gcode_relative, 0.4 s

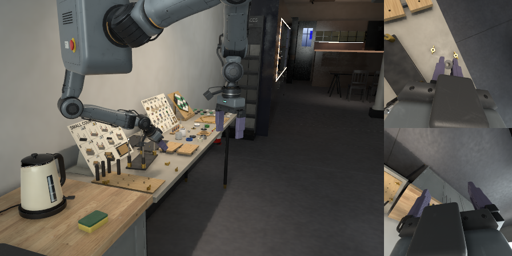R 336 -364 396, 0 0 -100, 0 -100 0, 94. L 430 273 134, 62 4 -78, 6 -100 0, 19. Base. Camera -364 -1148 690, 55 79 -26, 83 -56 2

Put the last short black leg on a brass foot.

T2 G91 G1 X33.3 Y76.4 Z33.8 A-0.2 B-0.5 C11.8 S0.9
